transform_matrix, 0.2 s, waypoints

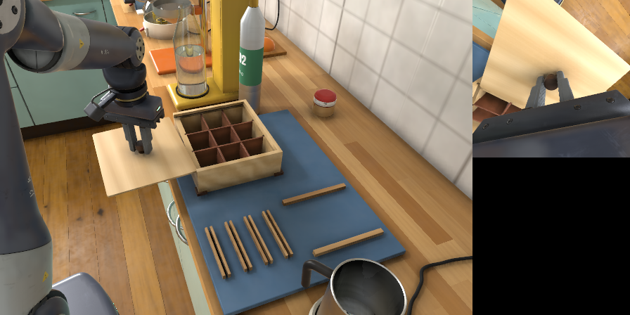R 342 321 999, 0 0 -100, -66 75 0, 23. Camera 184 -292 1499, 41 63 -66, 84 -54 1
matrix: -0.751 -0.661 0.002 0.342 -0.661 0.751 -0.001 0.321 -0.001 -0.002 -1.000 0.999; gripper: 0.023

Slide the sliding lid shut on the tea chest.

matrix: -0.767 -0.642 -0.006 0.348 -0.642 0.767 -0.004 0.318 0.007 0.001 -1.000 0.999; gripper: 0.000
